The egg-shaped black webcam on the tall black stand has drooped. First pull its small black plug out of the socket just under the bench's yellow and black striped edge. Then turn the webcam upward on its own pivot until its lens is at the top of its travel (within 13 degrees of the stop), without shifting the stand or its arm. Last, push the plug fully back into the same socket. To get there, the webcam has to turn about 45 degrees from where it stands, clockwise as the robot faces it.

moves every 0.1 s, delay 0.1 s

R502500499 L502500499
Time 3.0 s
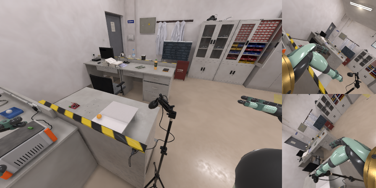C533 R569539297433503574570534563080t513490603i518589604m503590605e529527252 L445540273580513558559502419080t513510603i518411604m503411605e400576199

Lm500501500
Li498500500m500516499
Li496500500m500537488
Li496500500m501547468
Li497500500m502535463
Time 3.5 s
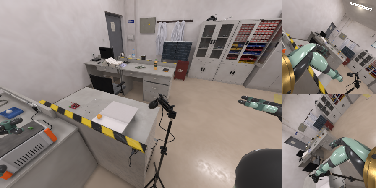C533 R569539297433503574570534563080t513490603i518589604m503590605e529527252 L445540272580513558559502419068t513510603i514411604m504448592e400576199

Lm501515473
hold
Lm500501494
Lt500499500
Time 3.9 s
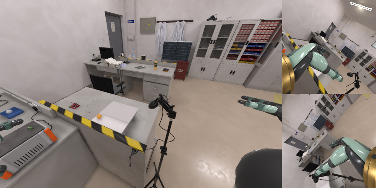C533 R569539297433503574570534563080t513490603i518589604m503590605e529527252 L445540272580513558559502419061t513511603i513411604m505463565e400576199

L503504504499499501500t500491501i500508501
L506512512497499502500t500486501i500511501
L510521521494498503500t500485501i500514501
L512529530492496505500t500488500i500513500
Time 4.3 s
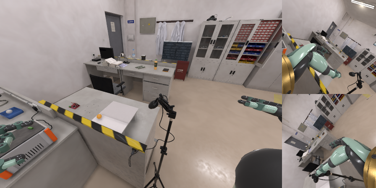C533 R569539298433503574570534563080t513490603i518589604m503590605e529527252 L446544277579516559560500420045t513500605i513421605m505464563e400575201

R502501500 L514533533491496506500t500488500i500513500
L515535533490496506500t500488500i500512500
L515536532491495506500t500495500i500504500m500500499
L516537530492495506500t501487498i501511498m500500498
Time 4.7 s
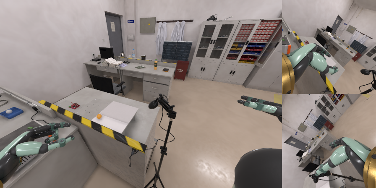C533 R569539298433503574570534563080t513490603i518589604m503590605e529527251 L452561293572533560565494425022t513485605i513437605m505464563e399566213

L516539527492494505500t500498500i500503500m501500500
L517541524492494505500i500502500
L517543521493494505500t500492498i500510498m500500499e510494543
L517544518494494505500t499501500i499499500m499500500e513500545
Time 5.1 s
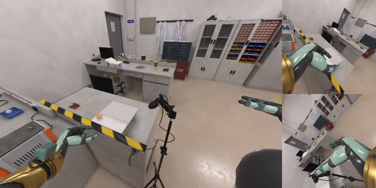C533 R569539297433503574570534563080t513490603i518589604m503590605e529527251 L459580304564546561572491431014t513480604i513443605m506464562e403561230

L518545514494494505500e517504546
L518546511495494505500t500505501m500500501
L518547508496494505500
L518548505496494505500
